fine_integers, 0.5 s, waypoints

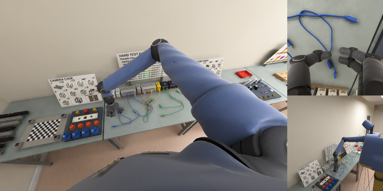R 601 151 48, 0 0 -100, -10 99 0, 18, tips 0 -21 158, 15 19 160, -15 19 160. Base. Head -12 52. Camera 131 -18 883, 60 -13 -79, -21 -98 0
60079,15050,4779,1647,-31337,48,1786,0,-2093,15842,1517,1949,16019,-1517,1938,16016,0,0,0,-2085,9072

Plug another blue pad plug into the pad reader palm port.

70946,19852,4616,3466,-31229,81,1832,0,-2075,15843,1517,2007,16022,-1517,1924,16024,-2,10,-3,-2079,9071
